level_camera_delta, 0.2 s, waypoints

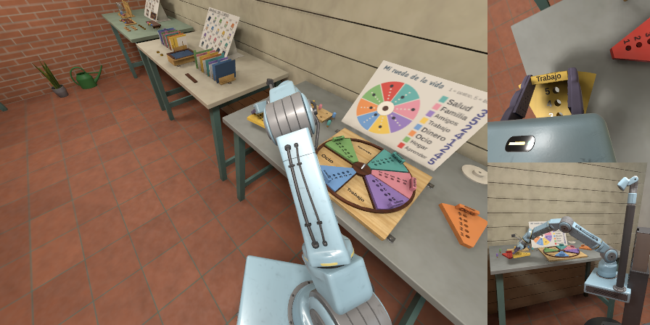R 94 499 760, -34 71 62, 88 0 48, 51. Base. Camera 1448, 0 76 65, 100 0 0

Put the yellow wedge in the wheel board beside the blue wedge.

R574496370500416500490 B500500500
